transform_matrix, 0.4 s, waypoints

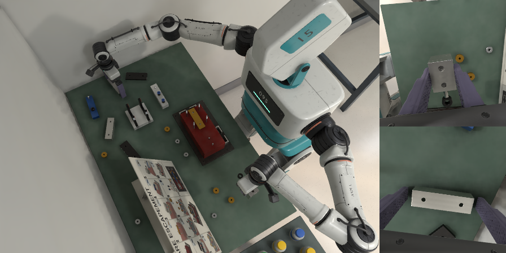R 550 -541 839, 0 0 -100, 15 -99 0, 128. L 315 215 979, 0 -1 -100, 100 6 0, 40. Base. Camera 633 356 2118, -20 -37 -91, -87 50 -1
right matrix: 0.989 0.148 -0.004 0.550 0.148 -0.989 0.001 -0.541 -0.004 -0.002 -1.000 0.839; gripper: 0.128
left matrix: -0.059 0.998 0.002 0.315 0.998 0.059 -0.006 0.215 -0.006 0.002 -1.000 0.979; gripper: 0.040
base: 0.000 0.000 0.000

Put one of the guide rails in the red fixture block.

right gripper: 0.088
left gripper: 0.000
